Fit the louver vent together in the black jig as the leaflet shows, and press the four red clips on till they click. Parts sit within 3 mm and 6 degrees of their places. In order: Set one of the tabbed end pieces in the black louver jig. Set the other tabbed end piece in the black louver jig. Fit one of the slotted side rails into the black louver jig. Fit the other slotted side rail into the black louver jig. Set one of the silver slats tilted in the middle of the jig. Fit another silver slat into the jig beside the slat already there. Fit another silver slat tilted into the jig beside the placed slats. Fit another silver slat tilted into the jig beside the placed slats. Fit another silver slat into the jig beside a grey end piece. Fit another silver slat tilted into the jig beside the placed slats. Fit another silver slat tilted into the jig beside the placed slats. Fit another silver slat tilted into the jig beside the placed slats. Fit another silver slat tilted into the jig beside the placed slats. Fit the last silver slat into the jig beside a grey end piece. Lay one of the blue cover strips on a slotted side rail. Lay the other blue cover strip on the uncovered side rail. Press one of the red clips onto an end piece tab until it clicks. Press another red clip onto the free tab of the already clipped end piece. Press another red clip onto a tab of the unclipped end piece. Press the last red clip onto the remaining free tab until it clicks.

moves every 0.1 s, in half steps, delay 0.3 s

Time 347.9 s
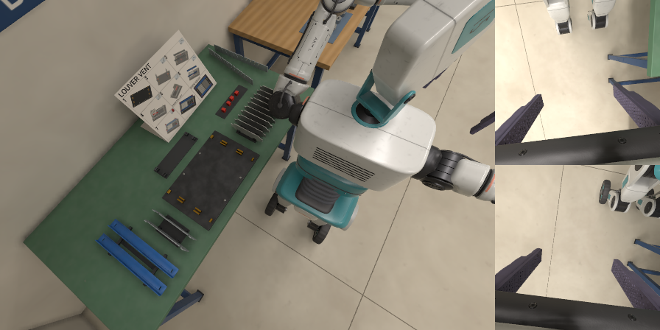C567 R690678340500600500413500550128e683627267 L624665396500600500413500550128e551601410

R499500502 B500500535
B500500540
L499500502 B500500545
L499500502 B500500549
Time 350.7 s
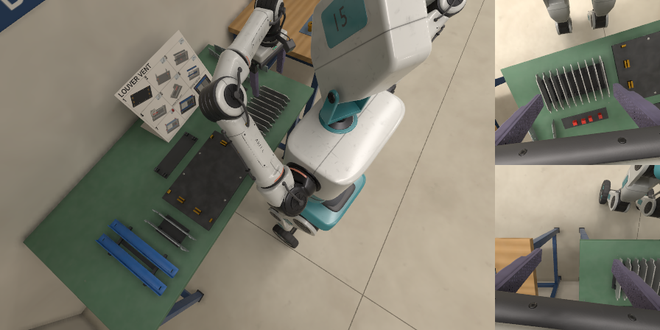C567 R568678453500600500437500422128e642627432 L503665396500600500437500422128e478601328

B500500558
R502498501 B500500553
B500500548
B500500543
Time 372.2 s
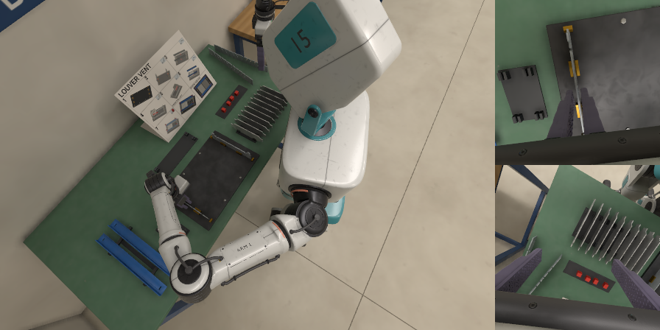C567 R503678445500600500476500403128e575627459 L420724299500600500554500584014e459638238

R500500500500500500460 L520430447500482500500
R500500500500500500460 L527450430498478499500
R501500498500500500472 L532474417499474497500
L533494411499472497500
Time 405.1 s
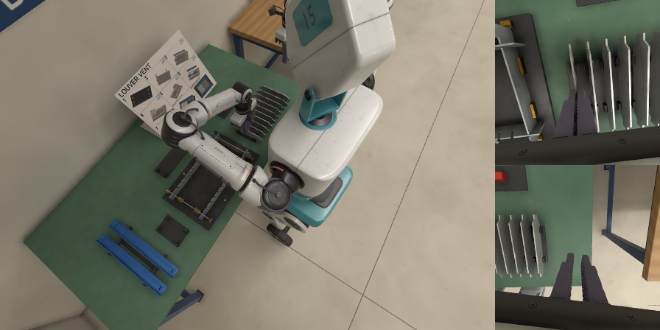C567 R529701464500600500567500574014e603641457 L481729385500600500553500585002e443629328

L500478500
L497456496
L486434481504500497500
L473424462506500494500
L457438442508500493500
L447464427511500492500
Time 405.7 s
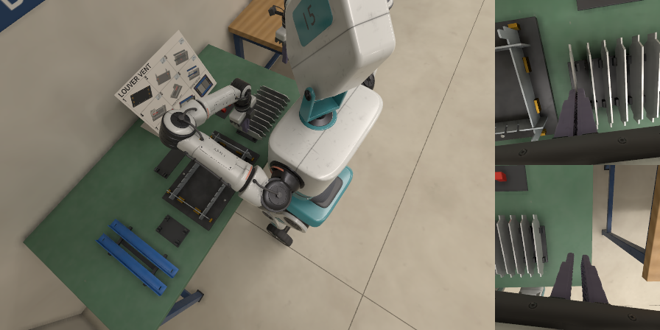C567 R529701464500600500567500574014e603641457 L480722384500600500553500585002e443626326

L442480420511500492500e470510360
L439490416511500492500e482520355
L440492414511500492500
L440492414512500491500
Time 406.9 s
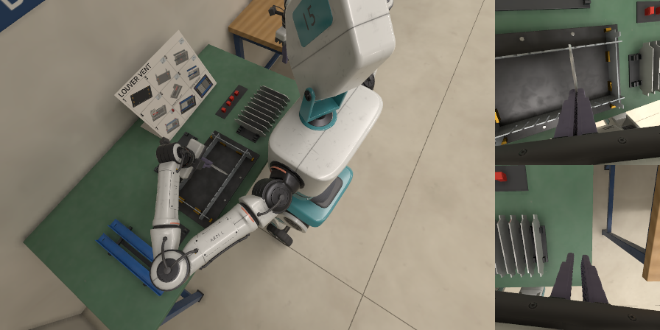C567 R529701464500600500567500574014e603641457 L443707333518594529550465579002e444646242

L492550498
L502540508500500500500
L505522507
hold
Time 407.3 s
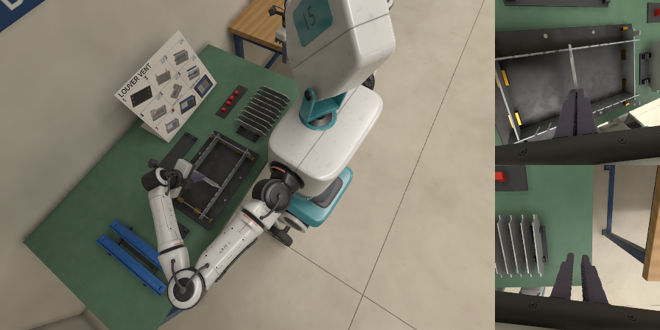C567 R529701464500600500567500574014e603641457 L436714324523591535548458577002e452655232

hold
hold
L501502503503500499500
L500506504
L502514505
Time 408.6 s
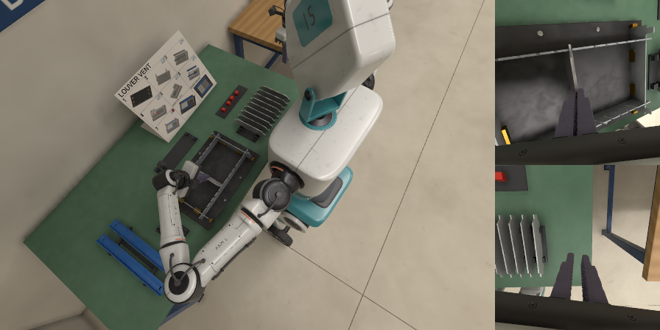C567 R529701464500600500567500574014e603641457 L438725328523590536548457576002e450655234

L500500500
L500500500500500500511
hold
hold
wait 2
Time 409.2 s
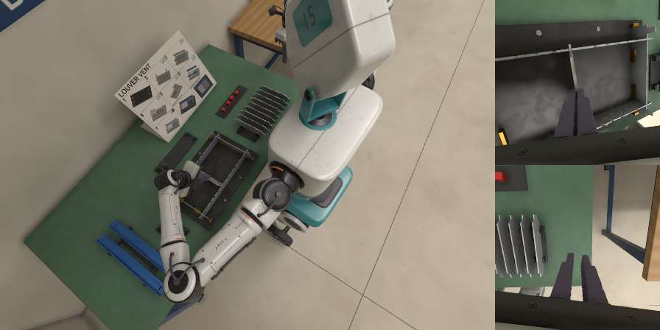C567 R529701464500600500567500574014e603641457 L439726329523590536548457576002e450655234

hold
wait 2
L495484493
L492462486
L491436484499500502500
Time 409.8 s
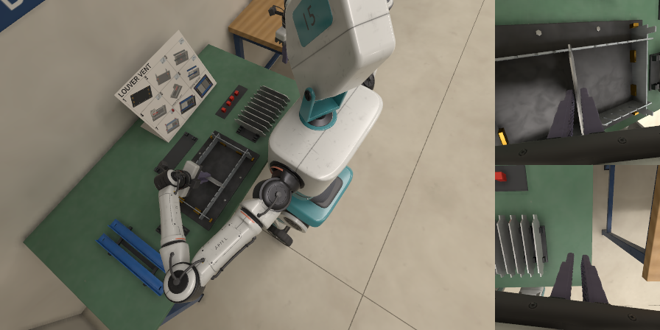C567 R529701464500600500567500574014e603641457 L439726329523590536548457576013e450655234

L495422488496502503500
L515434515494502503500
L534458546490500506500e463462541
L547482567487500507500e449444563
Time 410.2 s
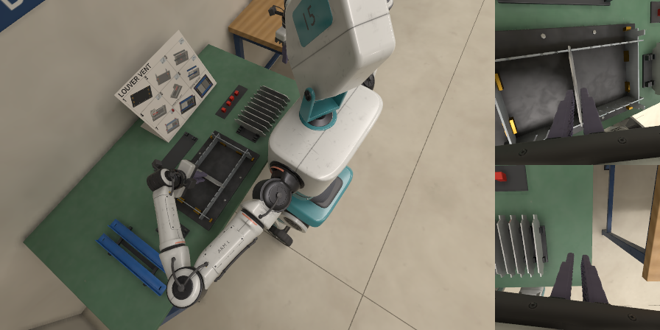C567 R529701464500600500567500574014e603641457 L437715326522591536549458577013e452655233

L556498577487500507500
L560508581487500507500
L559510583489500508500
L559510583489500508500
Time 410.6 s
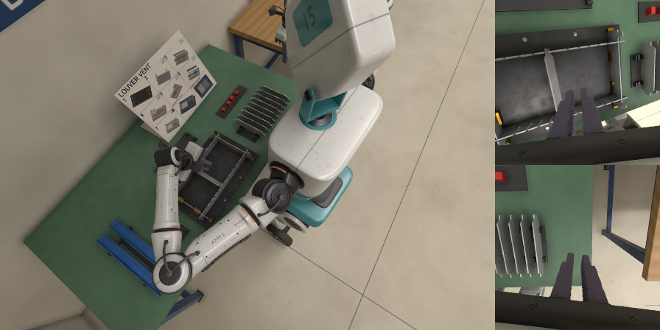C567 R529701464500600500567500574014e603641457 L445708337518594528551467580013e445647241

L559510583490500506500e474444634
L559510583490500506500
L559508583489500508500
L561508584489500508500
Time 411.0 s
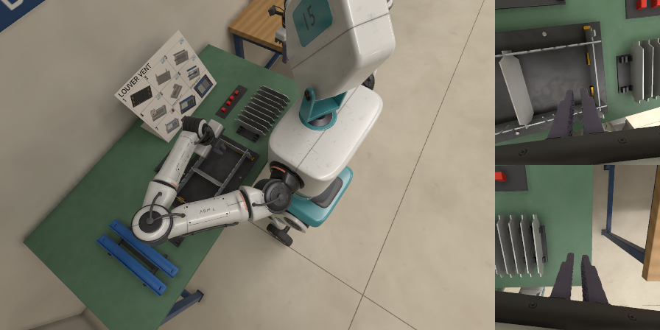C567 R529701464500600500567500574014e603641457 L458710354512598518553479582013e434634266

L559508583490500506500
L557512582492500507500
L557514579492502507500e549492623
L547520567493502505500
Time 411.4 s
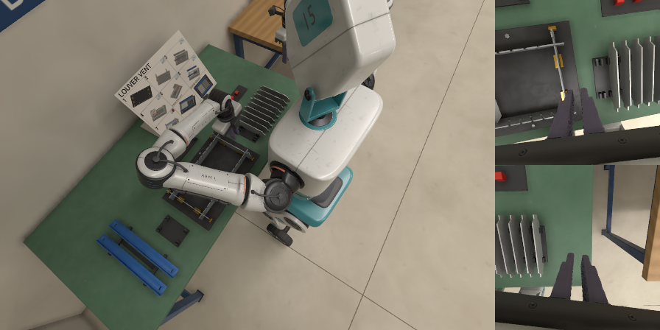C567 R529701464500600500567500574014e603641457 L471712372506600508553490584013e434625298

L535526552494500503500
L520534529
L508534511
L501520503502500501500
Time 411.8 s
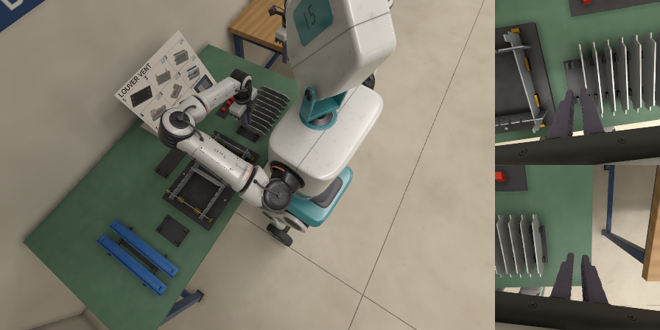C567 R529701464500600500567500574014e603641457 L483716388501600501554499584013e444623325

hold
L499500502
hold
hold
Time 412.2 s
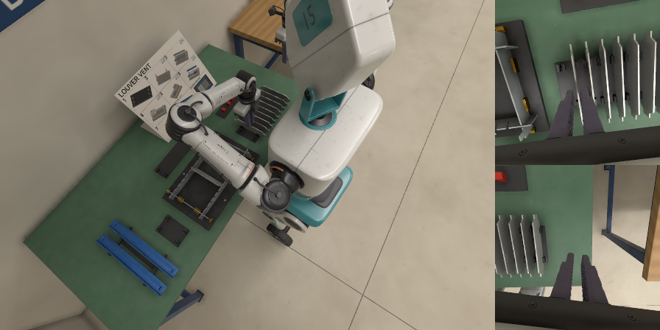C567 R529701464500600500567500574014e603641457 L485721391500600500554500584013e446627332

hold
L500514500
L497528501500498500500
L497534501
L500532500
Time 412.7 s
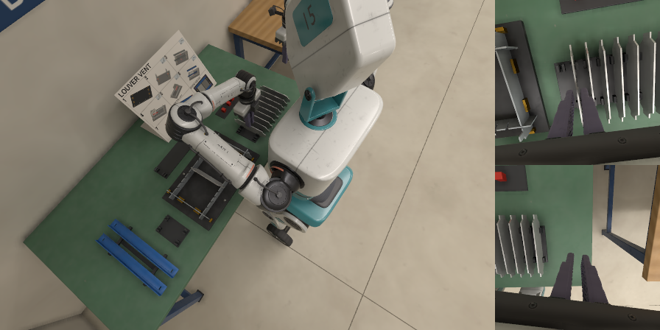C567 R529701464500600500567500574014e603641457 L485721391500600500554500584013e446627332

L502518501
L500506500
hold
L500500500500500500487
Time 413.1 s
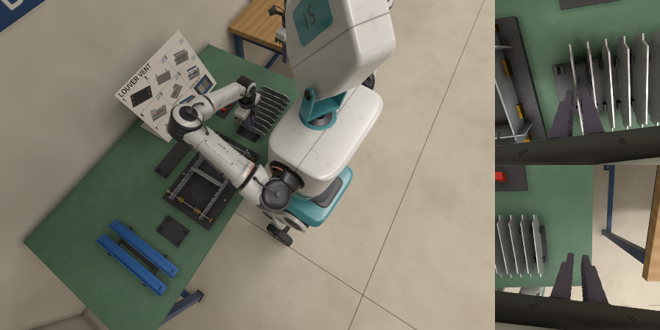C567 R529701464500600500567500574014e603641457 L485728391500600500553500585013e446630334

hold
hold
hold
hold
hold
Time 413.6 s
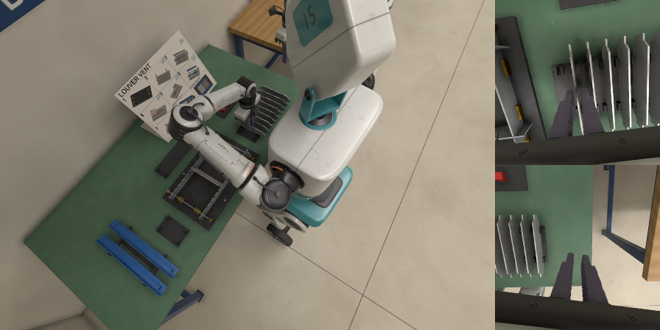C567 R529701464500600500567500574014e603641457 L484729391500600500553500585013e446630334

hold
hold
L498478499
L497456496
L486434481504500497500
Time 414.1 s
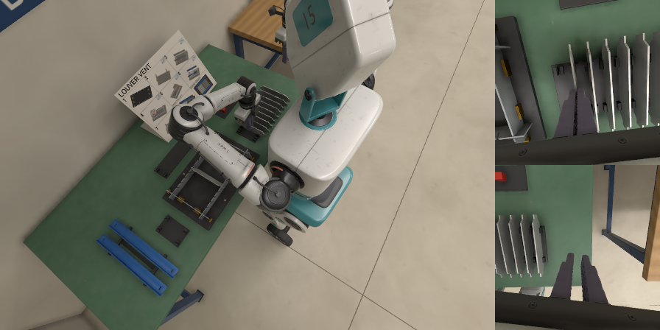C567 R529701464500600500567500574014e603641457 L484729391500600500553500585002e446630334

L472424459505500496500
L457440437507500495500
L446466424508500493500
L441482417509500491500
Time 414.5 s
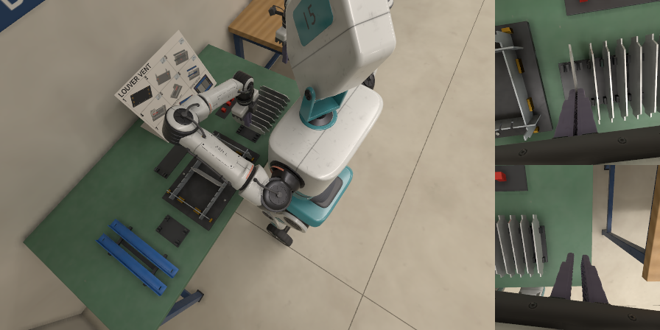C567 R529701464500600500567500574014e603641457 L482717388501600502553498585002e445626329

L438492413509500491500e468516359
L438494413511500492500
L440494414511500492500
L438494413510500494500
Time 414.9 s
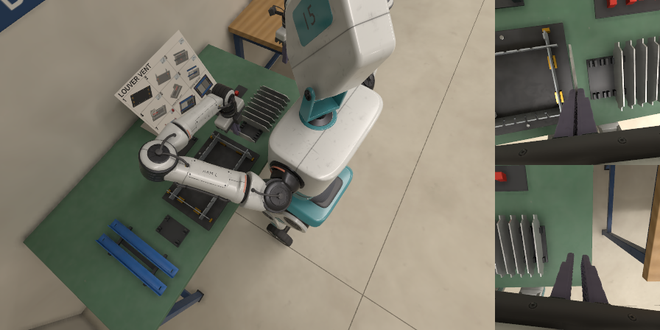C567 R529701464500600500567500574014e603641457 L470710371506599510553488584002e435624303

L438494413510500494500
L438494413508500493500
L438494413508500493500
L438494413509500491500
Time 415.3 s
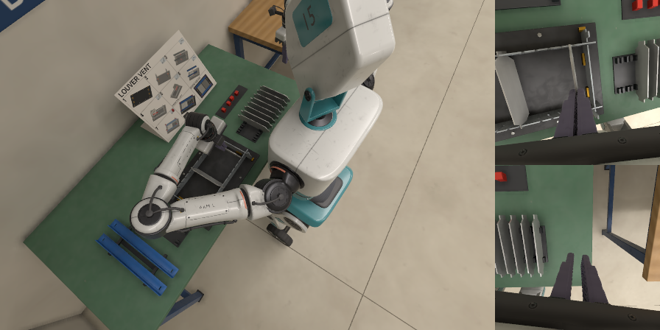C567 R529701464500600500567500574014e603641457 L456708352512597520552477582002e433632270

L438494413509500491500
L437500415510500494500
L443510421510500494500
L459532446507500495500
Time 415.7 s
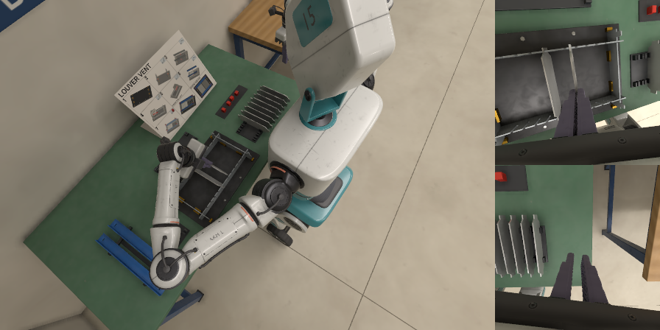C567 R529701464500600500567500574014e603641457 L443707333518594528550467580002e443646243

L478548474505500496500
L493550496
L503540506
L505522507
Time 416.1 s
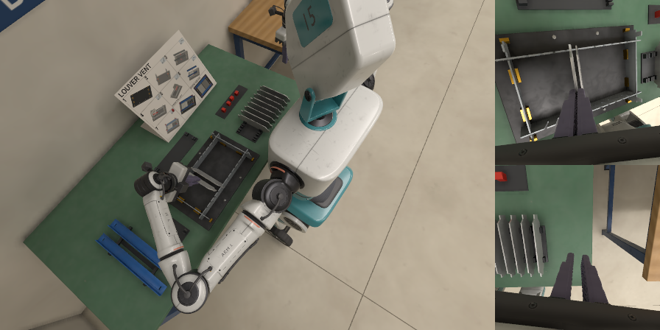C567 R529701464500600500567500574014e603641457 L433711319522591535549458577002e454656230

hold
L500500500
hold
L500500500
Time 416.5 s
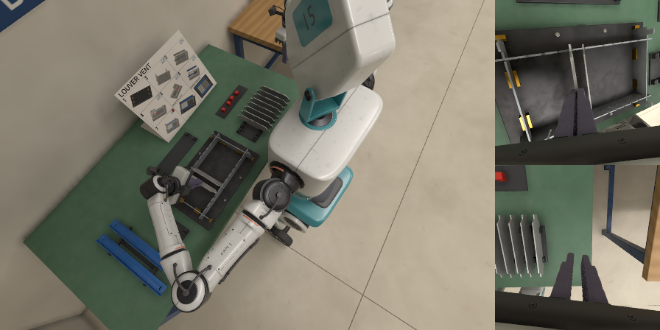C567 R529701464500600500567500574014e603641457 L433718320523591535548458577002e454657230

L500504500
L502508501
L504512505
L507518508
L506524510
L506524510
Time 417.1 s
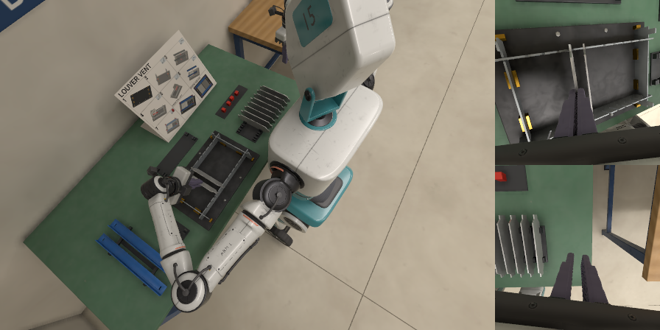C567 R529701464500600500567500574014e603641457 L433720320523591536548458577002e454657230

L505520507
L503516506
L503510504
hold
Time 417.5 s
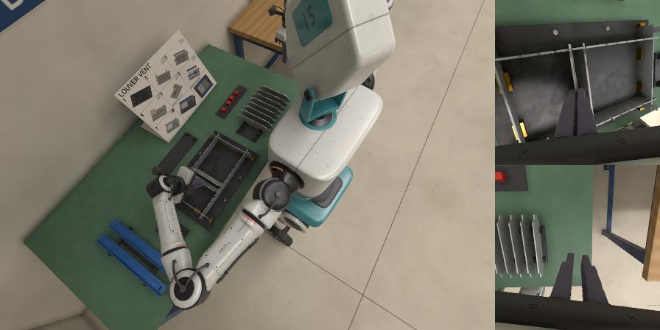C567 R529701464500600500567500574014e603641457 L435725322523591535548458577002e453657231

hold
L503502499500500500511
hold
hold
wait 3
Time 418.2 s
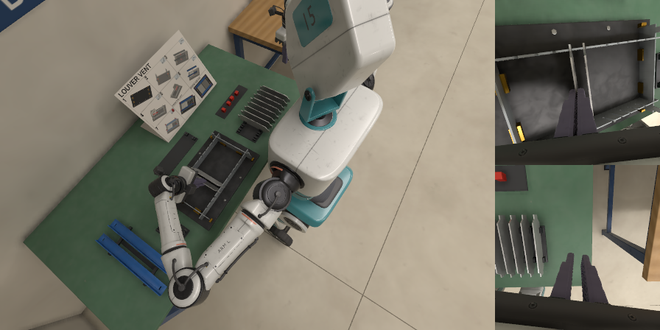C567 R529701464500600500567500574014e603641457 L435726323523591536548458577002e452656232

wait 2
L495482493
L490462485
L490436485
L496420491497500501500
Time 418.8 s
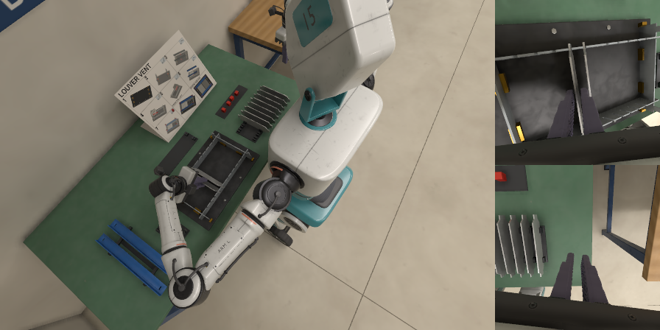C567 R529701464500600500567500574014e603641457 L435726323523591536548458577013e452657232

L514432517494500503500
L535456549490502506500
L548482570490502506500e453452552
L556498581490500506500e446440569
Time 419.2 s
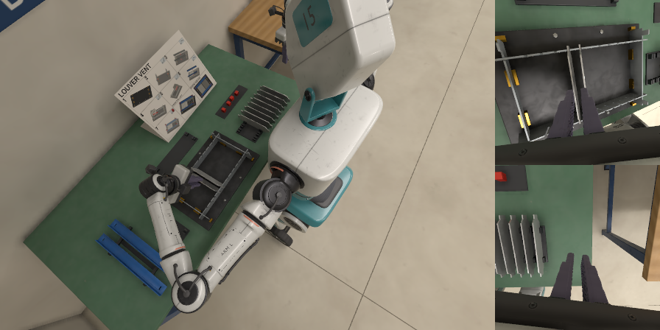C567 R529701464500600500567500574014e603641457 L434713320522591535548458577013e454656230

L559504583490500506500e445438584
L561508584490500506500e448440599
Re501494498 L560508586490500506500e452440611
L558508585490500506500e462444623
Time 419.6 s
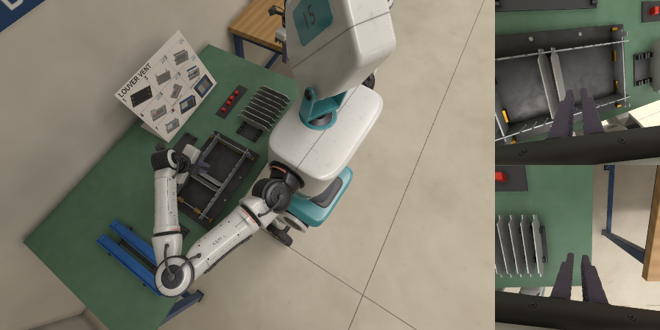C567 R529701464500600500567500574014e603641457 L443707334517594528551467580013e444647241

L558508585492500507500e476446631
L560508586493500505500
L560508586493500505500
L559508587492500507500
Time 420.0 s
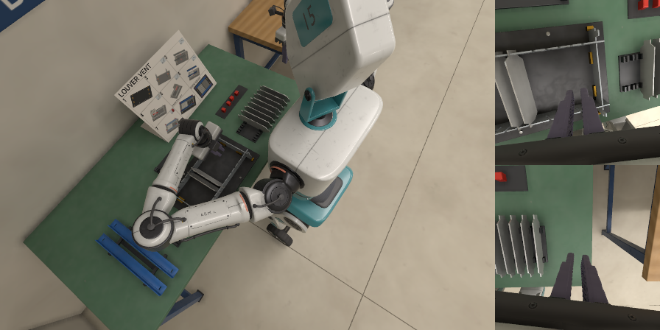C567 R529701464500600500567500574014e603640457 L457709352513597519552478582013e434633267

L559506587492500507500
L560508586490500506500
L558508585490500506500e548492625
L557512582493500505500e554498612
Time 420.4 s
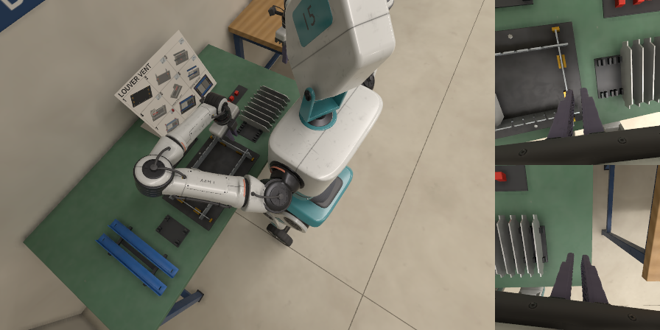C567 R529701464500600500567500574014e603641457 L470711371507599511553487584013e434625298

L549520568495500504500
L537526553495500504500
L519532531
L507534513
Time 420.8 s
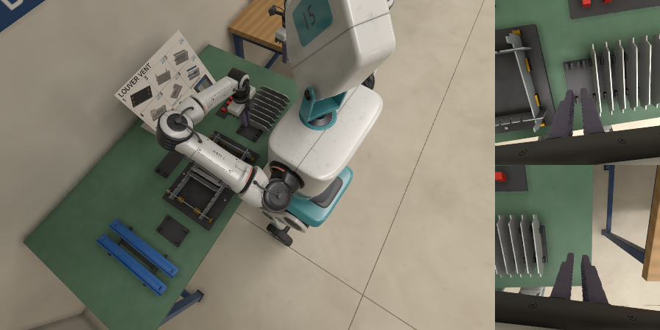C567 R529701464500600500567500574014e603640457 L483713389502600503554497584013e445623326

L500520504
L499506502
L500500500500500500500
hold
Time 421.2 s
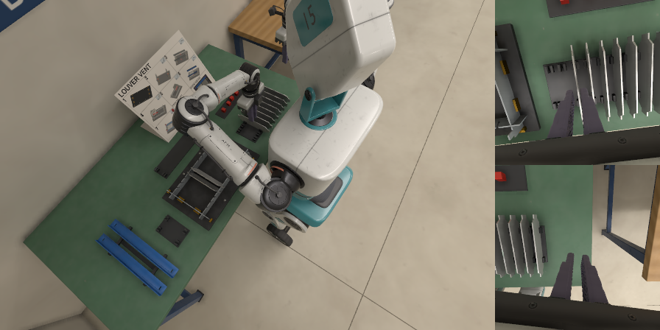C567 R529701464500600500567500574014e603640457 L488720397500600500554500584013e451627337

L500502500
L500514500
L500528500
L500534500
L500534500
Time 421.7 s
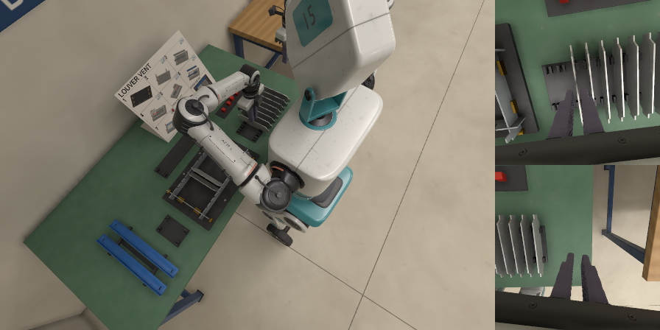C567 R529701464500600500567500574014e603641457 L488721397500600500554500584013e450627337

L500520500
L500506500
hold
L500500500500500500487
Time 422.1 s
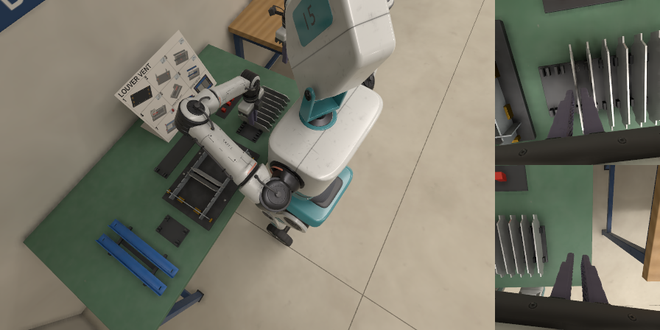C567 R529701464500600500567500574014e603641457 L488728397500600500554500584013e450631339

hold
hold
hold
hold
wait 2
